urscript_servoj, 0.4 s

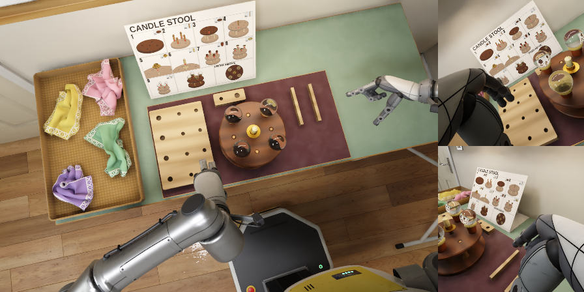R joints 31 79 -25 101 -65 55 -172, 551 -286 241, -20 54 -82, 94 34 0, 71, tips 9 -10 133, 17 108 136, 7 47 80, -11 43 71. L joints 75 80 -46 135 -104 89 -107, 459 217 290, 1 0 -100, -100 0 -1, 81, tips 11 -2 134, 25 -100 135, 7 -100 135, -11 -43 71. Torso joints 684. Base. Camera 423 217 1087, 17 -6 -98, -30 -95 0
servoj([0.5347, 1.3862, -0.4424, 1.7544, -1.1430, 0.9632, -3.0098]) # right
rq_move(80) # right
set_thumb([0.009, -0.010, 0.133]) # right
set_index([0.017, 0.108, 0.136]) # right
set_middle([0.007, 0.047, 0.080]) # right
set_ring([-0.011, 0.043, 0.071]) # right
servoj([1.3066, 1.3996, -0.8041, 2.3630, -1.8084, 1.5467, -1.8719]) # left
rq_move(55) # left
set_thumb([0.011, -0.002, 0.134]) # left
set_index([0.025, -0.100, 0.135]) # left
set_middle([0.007, -0.100, 0.135]) # left
set_ring([-0.011, -0.043, 0.071]) # left
set_torso([0.684])
set_base([0.000, 0.000, 0.0000])

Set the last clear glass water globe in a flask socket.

servoj([0.5159, 1.3797, -0.4105, 1.7530, -1.1498, 0.9838, -3.0088]) # right
set_thumb([0.009, -0.009, 0.133]) # right
set_index([0.017, 0.112, 0.134]) # right
set_middle([0.007, 0.047, 0.079]) # right
set_ring([-0.011, 0.044, 0.071]) # right
servoj([1.2827, 1.4634, -0.7836, 2.3805, -1.7788, 1.5140, -1.9009]) # left
rq_move(54) # left
